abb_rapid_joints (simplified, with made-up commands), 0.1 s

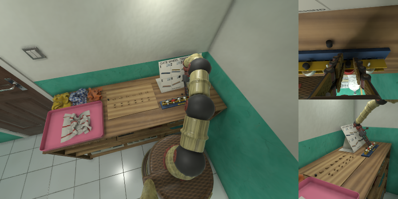R joints 27 56 21 53 -16 83 -20, 542 -340 50, -60 -1 -80, 1 -100 0, 24. Torso joints 257. Base. Camera 47 170 934, 50 -13 -86, -25 -97 0
MoveAbsJ [26.5,56.5,21.5,53.2,-16.2,82.6,-20.0], v10, fine, tool0;
g_MoveTo 24.3;
Set_torso [257.1];
Set_base [0.0,0.0,0.0];

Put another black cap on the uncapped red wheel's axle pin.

MoveAbsJ [26.4,56.7,21.2,52.9,-16.1,83.1,-20.0], v20, fine, tool0;
